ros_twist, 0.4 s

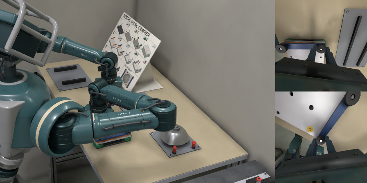R 311 -111 58, 0 -1 -100, 37 -93 1, 29. L 506 24 59, 1 1 -100, 82 -58 1, 28. Base. Camera -584 -1004 1002, 68 54 -50, 65 -76 6

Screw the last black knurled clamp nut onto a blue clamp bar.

right_twist: {linear: {x: 0.000, y: 0.004, z: 0.000}, angular: {x: 0.02, y: -0.02, z: -2.08}}
right_gripper: {position: 0.000}
left_twist: {linear: {x: -0.001, y: 0.001, z: 0.000}, angular: {x: 0.01, y: 0.01, z: -2.15}}
left_gripper: {position: 0.000}
cmd_vel: {linear: {x: 0.000, y: 0.000}, angular: {z: 0.000}}
